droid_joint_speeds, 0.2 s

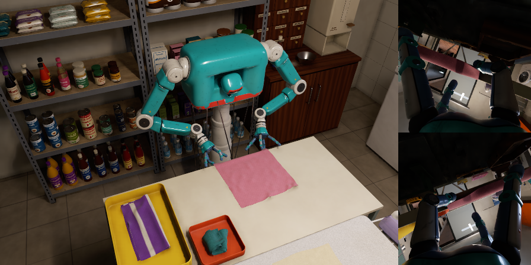R joints -4 39 -71 114 -57 -51 66, 273 -141 10, 83 29 -47, 31 48 82, 46, tips 0 -29 123, 90 0 114, 0 30 123, -96 0 109. L joints 5 42 -81 112 -57 -56 73, 272 142 3, 82 -31 -47, -29 49 -82, 46, tips 0 30 123, 96 0 109, 0 -29 123, -96 0 108. Torso joints 575. Base. Camera 1444 -677 1307, -72 26 -64, 36 93 -2

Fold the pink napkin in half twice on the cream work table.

[-0.02, 0.03, 0.00, 0.05, 0.01, -0.01, -0.02, 0.64, 0.000, 0.000, 0.000, 0.000, 0.000, 0.000, 0.000, 0.000, 0.000, 0.000, 0.000, 0.000, -0.04, 0.06, 0.00, 0.14, 0.01, -0.05, -0.07, 0.64, 0.000, 0.000, 0.000, 0.000, 0.000, 0.000, 0.000, 0.000, 0.000, 0.000, 0.000, 0.000, 0.000, 0.000, 0.000, 0.00]
